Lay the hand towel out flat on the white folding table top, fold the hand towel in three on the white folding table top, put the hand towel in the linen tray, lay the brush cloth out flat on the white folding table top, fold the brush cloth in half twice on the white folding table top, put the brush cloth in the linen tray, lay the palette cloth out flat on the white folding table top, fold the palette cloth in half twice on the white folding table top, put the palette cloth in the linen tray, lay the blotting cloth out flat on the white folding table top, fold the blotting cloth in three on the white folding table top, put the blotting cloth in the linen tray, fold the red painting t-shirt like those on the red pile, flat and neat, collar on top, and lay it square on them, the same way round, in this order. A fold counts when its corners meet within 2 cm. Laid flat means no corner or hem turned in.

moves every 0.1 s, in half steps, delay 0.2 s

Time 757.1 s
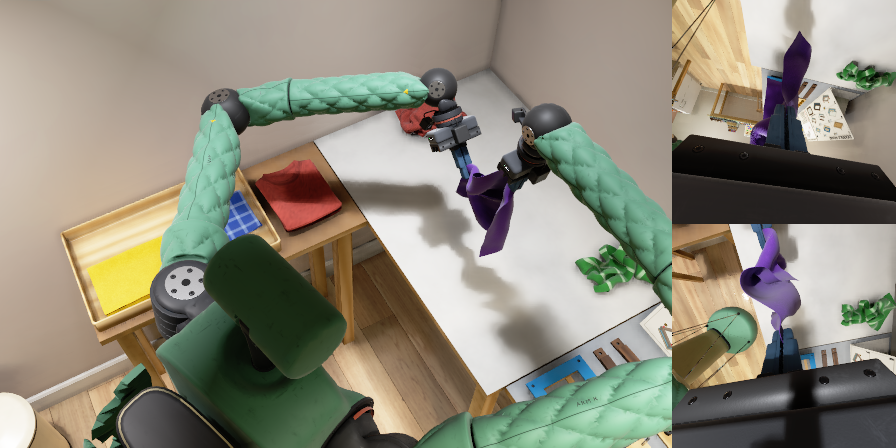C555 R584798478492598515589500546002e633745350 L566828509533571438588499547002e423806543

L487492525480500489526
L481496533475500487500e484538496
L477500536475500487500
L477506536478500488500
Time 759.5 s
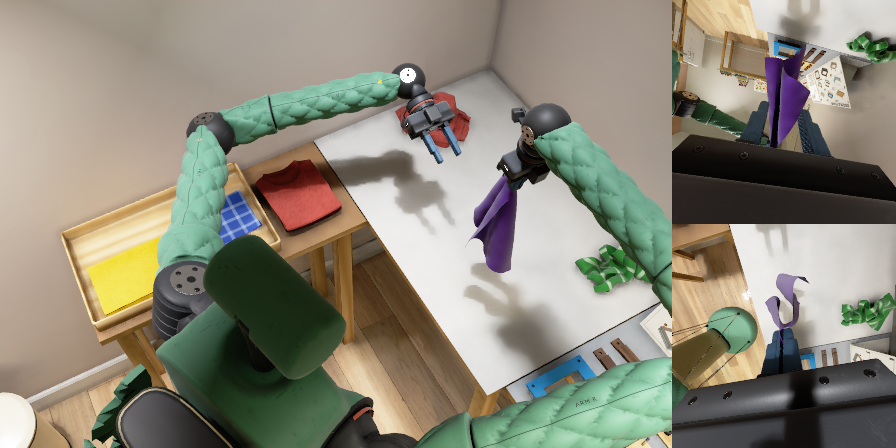C555 R584798478492598515589500546002e633745350 L558831526544537418588500547040e411823540

hold
hold
hold
hold
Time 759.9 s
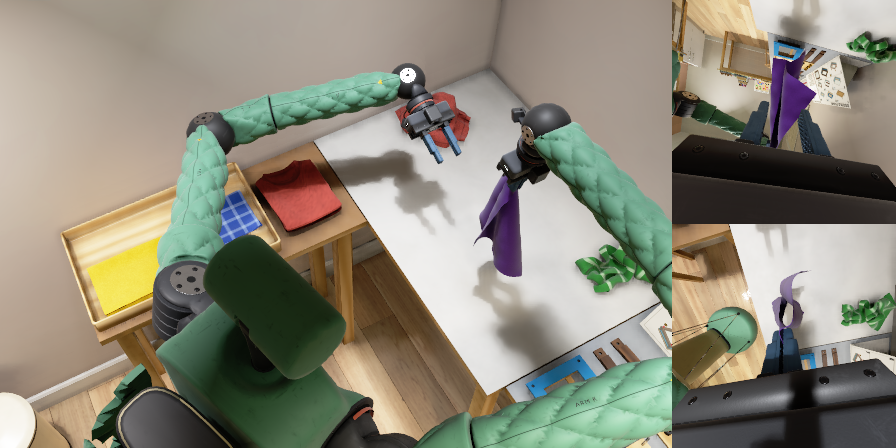C555 R584798478492598515589500546002e633745350 L558831526544537418588500547040e411823540

hold
hold
hold
hold
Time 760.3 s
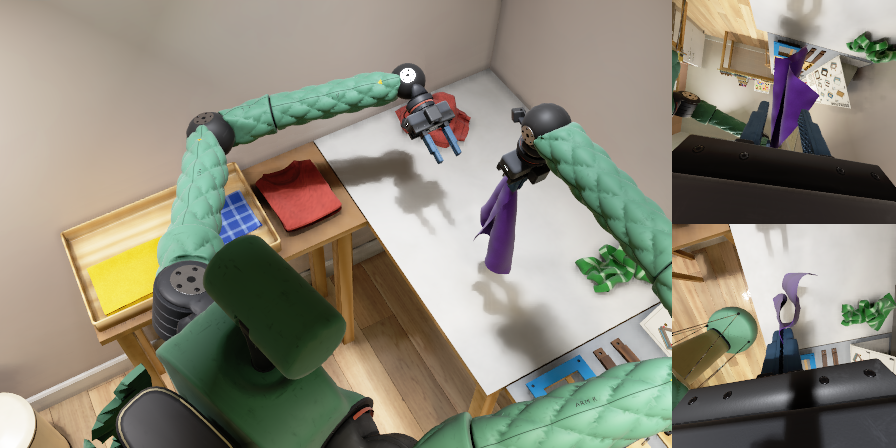C555 R584798478492598515589500546002e633745350 L558831526544537418588500547040e411823540

hold
hold
hold
hold
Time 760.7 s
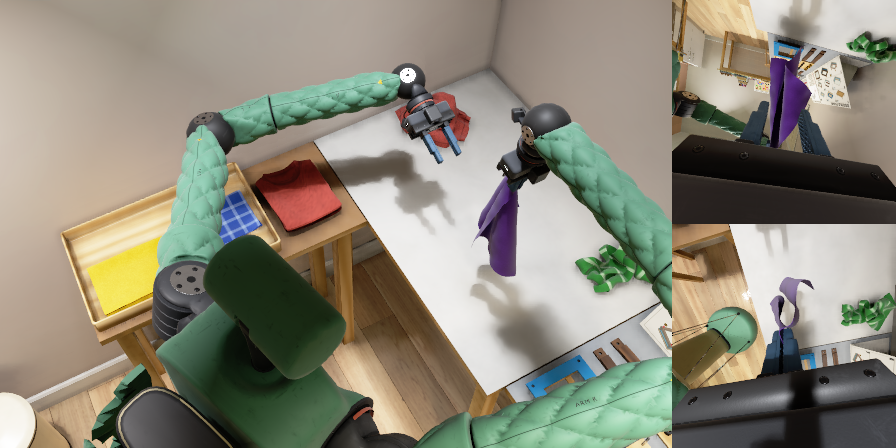C555 R584798478492598515589500546002e633745350 L558831526544537418588500547040e411823540

hold
hold
hold
hold
